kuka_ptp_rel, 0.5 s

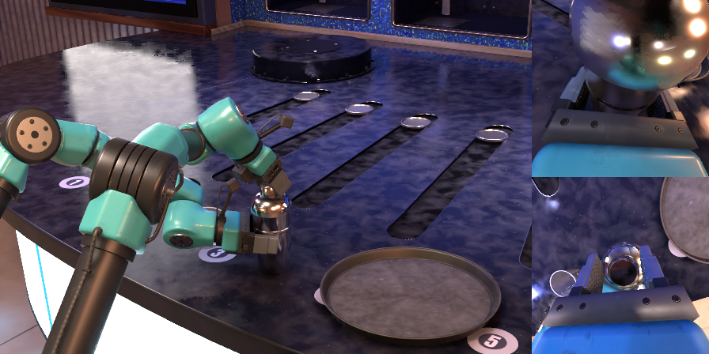R joints -34 45 75 -49 51 61, 759 54 197, 57 -5 -82, -9 -100 0, 54. L joints -3 41 92 113 35 31, 748 54 79, 73 -66 -17, -67 -74 0, 79. Camera -244 -1050 823, 62 69 -38, 73 -68 -5

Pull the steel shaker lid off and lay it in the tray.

R: PTP_REL {A1 0.04, A2 -0.20, A3 0.49, A4 -0.58, A5 -0.52, A6 0.62}
R: GRIP(29.6)
L: GRIP(65.0)
